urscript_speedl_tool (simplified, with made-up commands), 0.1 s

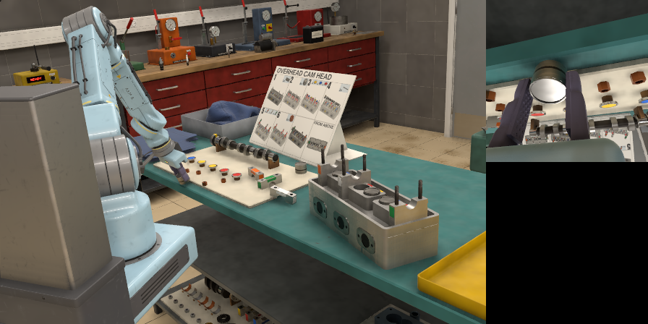R -245 506 1454, 30 93 22, -61 0 79, 34. Base. Camera 535, -3 32 95, 100 9 0

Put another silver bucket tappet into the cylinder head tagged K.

speedl(in_tool([-0.009, -0.001, -0.051, -0.03, 0.00, -0.09]), a=5)
rq_move(255)
set_base([0.000, 0.000, 0.00])
